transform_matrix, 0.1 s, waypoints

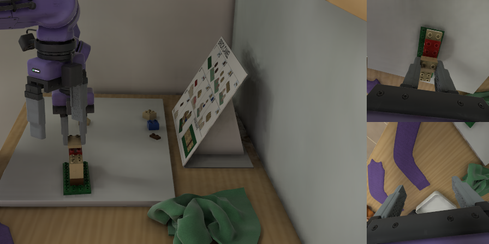R 454 -318 281, 0 0 -100, 56 83 0, 94. L 436 -10 116, 0 0 -100, 99 16 0, 30. Base. Camera 617 -1268 662, 6 93 -37, 100 -5 5
right matrix: -0.825 0.565 0.004 0.454 0.565 0.825 -0.001 -0.318 -0.004 0.002 -1.000 0.281; gripper: 0.094
left matrix: -0.162 0.987 -0.001 0.436 0.987 0.162 0.004 -0.010 0.004 0.000 -1.000 0.116; gripper: 0.030
base: 0.000 0.000 0.000

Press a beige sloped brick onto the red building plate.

right matrix: -0.828 0.561 -0.002 0.455 0.561 0.828 0.003 -0.317 0.003 0.001 -1.000 0.281
left matrix: -0.162 0.987 0.000 0.438 0.987 0.162 0.005 -0.011 0.005 0.001 -1.000 0.111; gripper: 0.020
